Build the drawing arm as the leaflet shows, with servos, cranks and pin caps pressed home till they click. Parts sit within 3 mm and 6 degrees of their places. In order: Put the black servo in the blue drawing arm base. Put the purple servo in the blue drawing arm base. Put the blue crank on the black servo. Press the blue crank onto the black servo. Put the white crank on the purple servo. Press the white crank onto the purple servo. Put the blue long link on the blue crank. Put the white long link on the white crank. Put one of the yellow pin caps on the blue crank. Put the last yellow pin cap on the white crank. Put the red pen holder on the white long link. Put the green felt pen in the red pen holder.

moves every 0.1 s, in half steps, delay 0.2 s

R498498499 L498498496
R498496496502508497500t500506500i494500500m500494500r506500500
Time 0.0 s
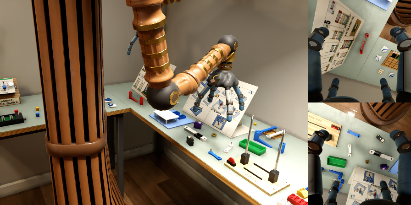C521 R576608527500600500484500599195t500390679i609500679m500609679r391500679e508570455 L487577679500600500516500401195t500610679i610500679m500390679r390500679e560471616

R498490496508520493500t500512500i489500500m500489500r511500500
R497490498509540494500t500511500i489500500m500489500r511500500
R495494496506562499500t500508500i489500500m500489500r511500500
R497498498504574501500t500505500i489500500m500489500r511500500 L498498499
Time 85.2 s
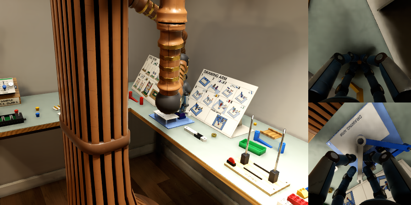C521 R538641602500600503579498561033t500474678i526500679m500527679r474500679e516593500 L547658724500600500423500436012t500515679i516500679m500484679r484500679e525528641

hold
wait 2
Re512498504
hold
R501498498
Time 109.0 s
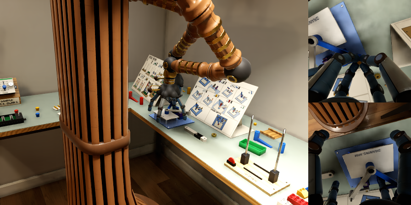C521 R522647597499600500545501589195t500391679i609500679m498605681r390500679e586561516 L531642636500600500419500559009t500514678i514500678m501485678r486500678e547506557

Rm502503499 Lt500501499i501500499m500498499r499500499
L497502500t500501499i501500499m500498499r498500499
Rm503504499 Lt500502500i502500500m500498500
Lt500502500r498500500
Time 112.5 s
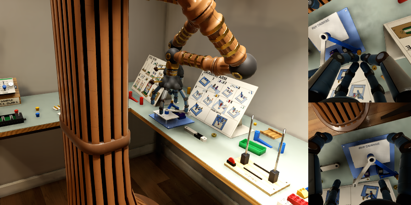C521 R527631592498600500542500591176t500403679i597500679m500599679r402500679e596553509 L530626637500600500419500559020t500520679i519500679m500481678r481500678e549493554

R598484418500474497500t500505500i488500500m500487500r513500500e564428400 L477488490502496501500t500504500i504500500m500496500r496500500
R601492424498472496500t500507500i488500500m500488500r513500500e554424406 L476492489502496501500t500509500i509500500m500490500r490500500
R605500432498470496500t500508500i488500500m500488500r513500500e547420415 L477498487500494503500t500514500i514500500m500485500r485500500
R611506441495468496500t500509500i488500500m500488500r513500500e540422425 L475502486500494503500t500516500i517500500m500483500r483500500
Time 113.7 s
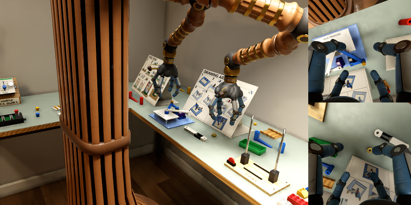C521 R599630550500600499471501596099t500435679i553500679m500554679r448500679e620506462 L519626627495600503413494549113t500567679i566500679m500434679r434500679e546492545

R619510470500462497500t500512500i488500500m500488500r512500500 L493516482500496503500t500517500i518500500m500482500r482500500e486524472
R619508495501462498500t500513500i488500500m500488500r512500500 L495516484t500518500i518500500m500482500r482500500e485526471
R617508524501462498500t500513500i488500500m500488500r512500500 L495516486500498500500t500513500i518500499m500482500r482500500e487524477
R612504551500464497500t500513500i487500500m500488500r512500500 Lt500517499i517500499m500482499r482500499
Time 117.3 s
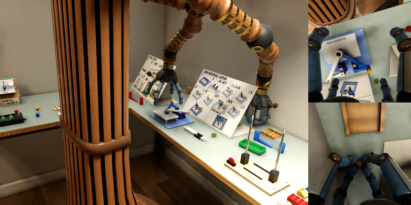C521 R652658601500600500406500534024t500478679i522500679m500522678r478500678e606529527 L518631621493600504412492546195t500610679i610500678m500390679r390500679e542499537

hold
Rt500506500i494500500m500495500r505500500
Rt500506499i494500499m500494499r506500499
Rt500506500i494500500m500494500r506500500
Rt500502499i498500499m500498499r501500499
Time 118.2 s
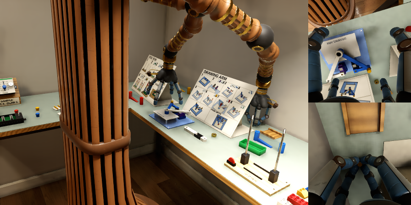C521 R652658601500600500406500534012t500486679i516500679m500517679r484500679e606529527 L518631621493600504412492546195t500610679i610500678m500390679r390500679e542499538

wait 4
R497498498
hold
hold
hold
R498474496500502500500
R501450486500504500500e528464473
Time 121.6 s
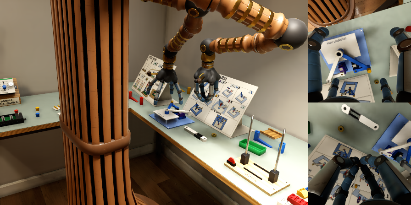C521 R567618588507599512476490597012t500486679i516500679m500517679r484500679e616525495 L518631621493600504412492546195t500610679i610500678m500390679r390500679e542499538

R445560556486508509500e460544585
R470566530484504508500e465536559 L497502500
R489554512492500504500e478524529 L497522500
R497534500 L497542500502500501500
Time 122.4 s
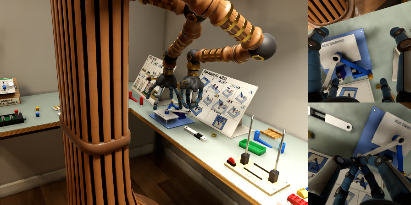C521 R554636600500600500483500599012t500486679i515500679m500517679r484500679e606537516 L518642622492600504412491546195t500610679i610500678m500390679r390500679e540508538

L497518500e490526497
L500516500
L498512499
hold
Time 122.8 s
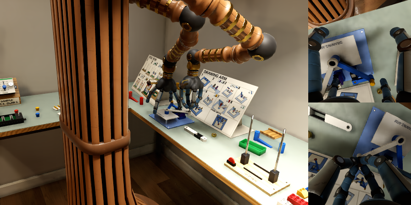C521 R554636600500600500483500599012t500486679i515500679m500517679r484500679e606536516 L518646622494600504412493546195t500610679i610500678m501390679r390500679e537514536

Ri495501497r504501498 Lm499500500
hold
hold
hold
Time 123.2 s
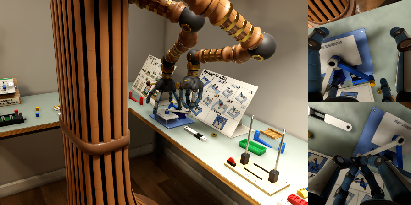C521 R554636600500600500483500599012t500486679i515500679m500517679r484500679e606537516 L518646622495600503412494546195t500610679i610500678m501391679r390500679e537515537

hold
R500500500
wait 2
Lm498499500
hold
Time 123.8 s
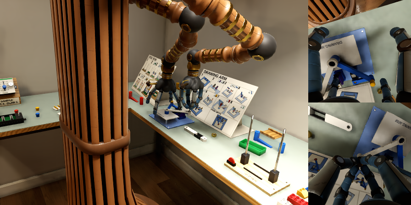C521 R555636600500600500483500599012t500486679i515500679m500517679r484500679e606536515 L518646622495600503412494546195t500610679i610500678m500391679r390500679e537515537

R497500500
R497504500500498500500
R497508500
R497510500 Lm498498499
R497510500
R497508500
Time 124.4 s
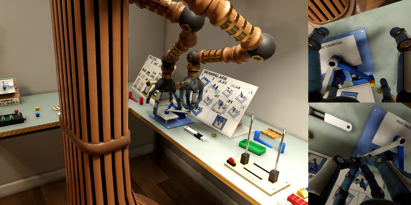C521 R554638600500600500482500598012t500486679i515500679m500517679r484500679e606537516 L518646622495600503412494547195t500610679i610500678m500391679r390500679e537515537

R497506500
hold
Rm499494497r504499499
hold
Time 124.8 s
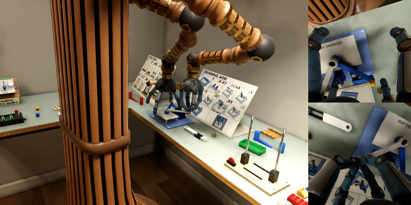C521 R554639600500600500482500598012t500486679i515500679m500517679r484500679e605538516 L518646622495600503412494547195t500610679i610500678m500391679r390500679e537515537

hold
Rt500502499i498500499m500497499r502500499
Rt500501500i501500500m501500500r500501499
Rt500499500m501501500r499500499
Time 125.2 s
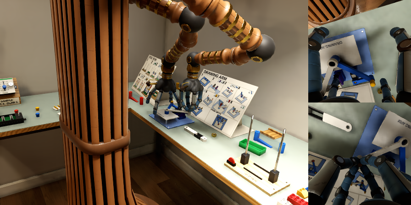C521 R554639600500600500482500598012t500486679i515500679m499517679r483500680e605538516 L518646622495600503412494547195t500610679i610500678m500390679r390500679e537515537

Rt500498500i502500500m500502500r498500500
Rt500497500i502500500m500502500r498500500 Lm499498500
Rt500497500i503500500m500503500r497500500
Rt500495500i504500500r497500500
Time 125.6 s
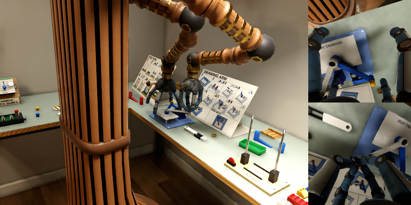C521 R554639600500600500482500598016t500483679i517500679m500519680r481500679e605538516 L518646622495600503412494547195t500610679i610500678m500390679r390500679e537515537

Rm500502499
hold
hold
R498496499
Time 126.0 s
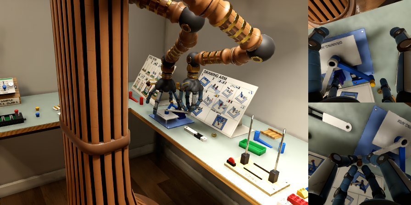C521 R554639600500600500482500598024t500478679i521500679m500522679r479500679e605538516 L518646622495600503412494547195t500610679i610500678m500390679r390500679e537515537

R498488499t500500499
R499484502
R499486502
R497492500 Lm498497499
R497496500
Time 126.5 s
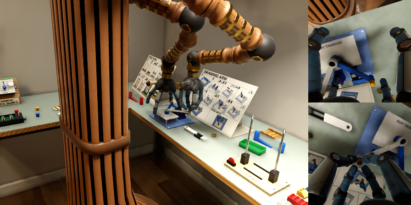C521 R555637600500600500482500598024t500478679i521500679m500522679r478500679e606537515 L518646622495600503412494547195t500610679i610500678m500390679r390500679e537515537

hold
Rt500504500i495500500m500495500r506500499
hold
Rt500504500i495500500m500495500r505500500
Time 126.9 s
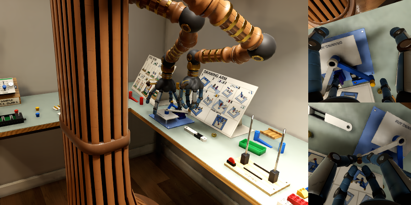C521 R554636600500600500482500598022t500479679i520500679m500521679r479500679e606537515 L518646622495600503412494547195t500610679i610500678m500390679r390500679e537515537

Rt500504500i494500500m500495500r505500500
Rt500504500i495500500m500495500r505500500
Rt500504501i494500500m500495500r505500500
Rt500504501i494500500m500494500r505500500
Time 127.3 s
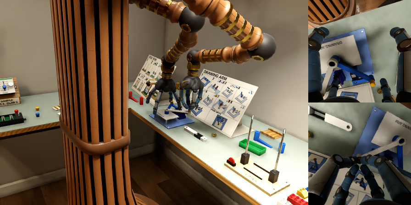C521 R554636600500600500482500598009t500485679i513500679m500514679r487500679e606537515 L518646622495600503412494547195t500610679i610500678m500390679r390500679e537515537

Rt500505500i494500500m500494500r506500500
Rt500507499i494500499m500493499r506500499
Rt500506497i491500496m500492496r508500496
Rt500516491i476500485m500476486r523500486
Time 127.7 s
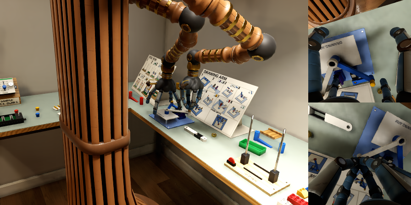C521 R554636600500600500482500598005t500488681i511500681m500512681r489500681e606537515 L518646622495600503412494547195t500610679i610500678m500390679r390500679e537515537

Rt500527482i462500471m500462472r538500472
Rt500534475i453500459m500453459r547500460 Lm498497498
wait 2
R497502500
R499504502
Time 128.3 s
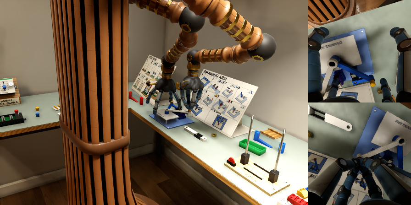C521 R554636600500600500482500598000t500491679i508501680m500510680r491500680e606537515 L518646622495600503412494547195t500610679i610500678m500390678r390500679e537515537

R500506500t500532476i453499461m500454461r545500461 Lm499498500
R498506499t500529480i456499468m500458467r541500467
R498506499t500529479i456499467m500458466
R500508500t500528481i457499469m501459468r539500469
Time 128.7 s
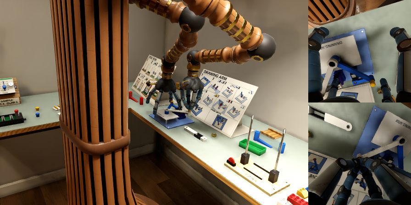C521 R555637601500600500482500598000t500491679i508501680m500510680r491500680e606537515 L518646622495600503412494546195t500610679i610500678m500390678r390500679e537515537

R500510500t500526482i460499471m501462471r537500472
R499498502i461500470 L499500502500500500500
Rt500527481i462500468m501461470r538500470
R497500500t500528480i461499466m501460468r539500469
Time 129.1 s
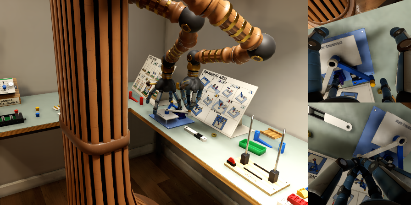C521 R554637600500600500482500598001t500490680i508500681m499510680r491500680e606537515 L518646622495600503412494547195t500610679i610500678m500390679r390500679e537515537

Ri460499466m501459467r540500468 Lm500501501
Rt500529479i459499465m501458466r541500467
Ri458499465r541500466 Lm500502501
R497496500t500530478i457499464m501457464r542500465
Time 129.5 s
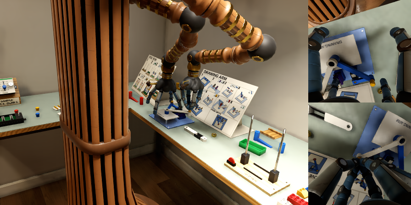C521 R555637601500600500482500598000t500490679i508501680m499510680r491500680e606537515 L518646622495600503412494547195t500610679i610500678m499388678r390500679e537515537

R499490502t500531477i457499462m501456463r543500463 Lm501502500
R499486502i456499461m501455462r544500463 Lm501502500
R497484500t500532476i455499460m501454461r545500461 L496502499
R497484500i454499459m501454459r545500460 L496504499
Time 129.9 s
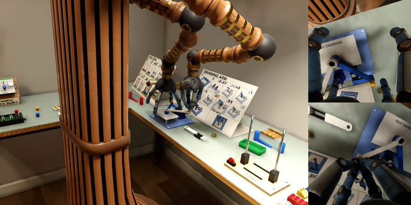C521 R555635601500600500482500598000t500491679i508501680m499510680r491500680e606537515 L518646622495600503412494546195t500610679i610500678m499390679r390500679e537515537

R497488500 L497504500m501502501
L497504500
Rm501454460 Lm502502501
hold
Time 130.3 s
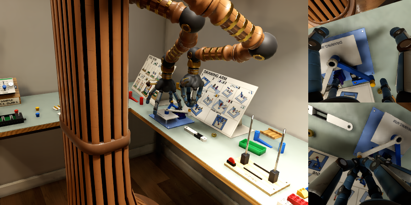C521 R555633601500600500482500598000t500491679i508500680m499510680r491500680e607536515 L518646622496600503412495546195t500610679i610500678m499390678r390500679e537515537

Lm501502501
hold
R502494491t500529478i459500464m501458464r541500465 Lm501503501
R513484470t500508490i483500483m501482483r517500483
R528478443t500481500i516499497m500517499r482500500e527478442 L497494498
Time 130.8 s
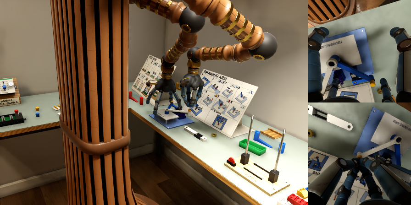C521 R555633600500600500482500598000t500491679i508500680m499510680r491500680e607536514 L518646622496600503411495546195t500610679i610500678m500390679r390500679e537515537

R540480418t500473501i529500502m500524499r476500499e533472417 L497474498
R549484399t500479502i529500502m500528502r471501502e532470396 L502444501t500495500i494500500m500506500r505500500
R554488390t500486501e527466385 L509414504502502501500t500490500i488500501m499510500r511500500
R557490390t500493500e521460383 L520398510500506500500t500489499i488500500m499511499r511500499
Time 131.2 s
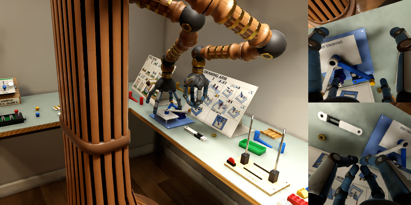C521 R562629586500600501482499598037t500469679i527500679m500526678r475500677e613530496 L518643622495600503412494546195t500609679i610500679m501392679r390500679e538511536

R555492391r496500501e515458385 L539394522499512502500t500491500i489500500m499511500r510500500
R553492394e508456388 L554396531497518500500t500494500i489500500m500511500r511500500
R553492397e501454393 L566400538497520500500t500495500i489500500m500512500r512500500
R545492411e496456409 L572406545497522500500t500494500i489500500m500511500r511500500
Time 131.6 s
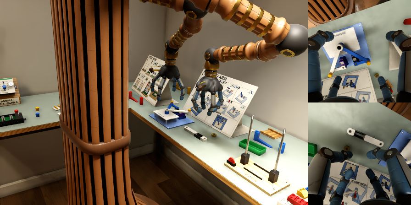C521 R574627562500600501482499598060t500460679i539500679m500540679r460500679e616521470 L525620625495600504415494552169t500596679i594500679m500407679r404500679e541494535

R533492434 L571412552498526499500t500492500i489500500m500511500r511500500
R519496459 L569420565498528499500t500492500i488500500m500512500r512500500
R508498483 L564434584498528499500t500491500i488500500m500512500r511500500
R500498497498500499500 L560448599498530499500t500491500i488500500m500512500r512500500
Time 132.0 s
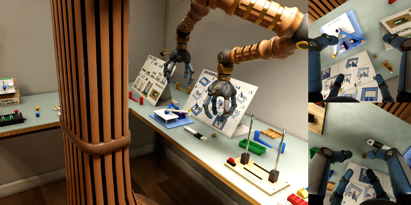C521 R584625544500600501482499598060t500460679i539500679m500540679r460500679e615514453 L541600635496600503426495567147t500587679i580500679m500421679r419500679e545483541

L554460607498530499500t500491500i488500500m500512500r512500500
L549474610498530499500t500491500i488500500m500512500r512500500
L544490614500530497500t500491500i488500500m500512500r512500500
L541508614500530497500t500489500i488500500m500512500r512500500
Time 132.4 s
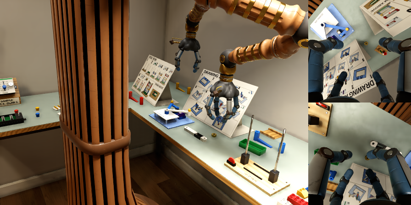C521 R584625543500600500482500598060t500460679i539500679m500540679r460500679e615513453 L555589656496600502443496582120t500576679i565500679m500436679r434500679e551481561

L537528614500530497500t500488500i488500500m500513500r512500500
L535550605501528496500t500488500i487500500m500513500r513500500
L539574590501526496500t500488500i487500500m500513500r513500500
L544592564501524496500t500488500i487500500m500513500r513500500
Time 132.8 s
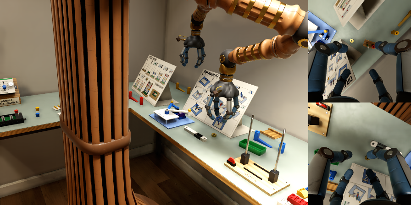C521 R584625543500600500482500598060t500460679i539500679m500540679r460500679e615513453 L564593681497600501464498593091t500561679i550500679m500451679r448500679e553488586

L549606535501522496500t500487500i487500500m500513500r513500500
L547610514501520496500t500487500i487500500m500513500r513500500
L539606502502516494500t500487499i487500499m500512499r513500499
L526590499502510494500t500487499i493500499m500507499r507500499
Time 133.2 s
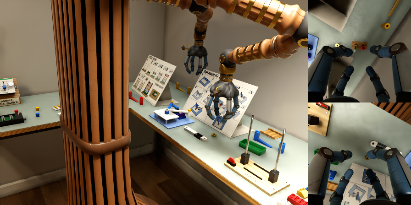C521 R584625543500600500482500598060t500460679i539500679m500540679r460500679e615513453 L576617694497600500483499599055t500543679i533500680m500468680r466500680e549504602

L511566498501506496500t500488500i495500499m500504499r506500499
L502542497t500489500
L497518498t500500499i494500498m500505498r505500498
Lt500499500i499500500m500501500r501500500
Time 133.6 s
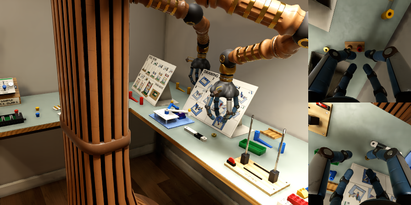C521 R584625543500600500482500598060t500460679i539500679m500540679r460500679e615513453 L580632694499600500489500599032t500527679i525500678m500476679r475500679e545513607

Lt500499500
Lt500494499i497500498m500504498r504500498
Lt500499501i501500501m500499501r500500501
L497502500t500501500i499500500m500501500r501500500
